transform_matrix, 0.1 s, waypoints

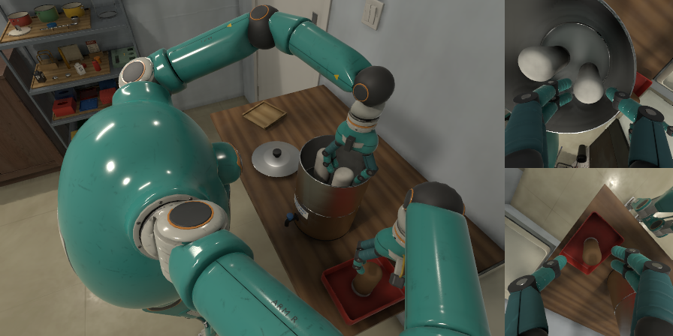R 379 -344 186, 0 0 -100, -68 73 0, 66, tips 0 -42 145, 12 41 147, -12 41 147. L 427 -121 247, 0 0 -100, 45 -89 0, 50, tips 0 34 146, 12 -33 146, -12 -33 146. Base. Camera 56 -470 770, 24 63 -74, 93 -38 -3
right matrix: -0.732 -0.682 -0.003 0.379 -0.682 0.732 -0.001 -0.344 0.003 0.001 -1.000 0.186; gripper: 0.066; thumb: 0.000 -0.042 0.145; index: 0.012 0.041 0.147; middle: -0.012 0.041 0.147
left matrix: 0.894 0.449 -0.002 0.427 0.449 -0.894 0.000 -0.121 -0.002 -0.001 -1.000 0.247; gripper: 0.050; thumb: 0.000 0.034 0.146; index: 0.012 -0.033 0.146; middle: -0.012 -0.033 0.146
base: 0.000 0.000 0.000

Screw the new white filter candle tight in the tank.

right matrix: -0.733 -0.680 0.003 0.379 -0.680 0.733 0.004 -0.344 -0.005 0.001 -1.000 0.186; middle: -0.012 0.042 0.147
left matrix: 0.499 0.867 -0.001 0.427 0.867 -0.499 0.000 -0.122 -0.001 0.000 -1.000 0.247; thumb: 0.000 0.035 0.145; index: 0.012 -0.032 0.147
base: -0.001 0.000 0.000
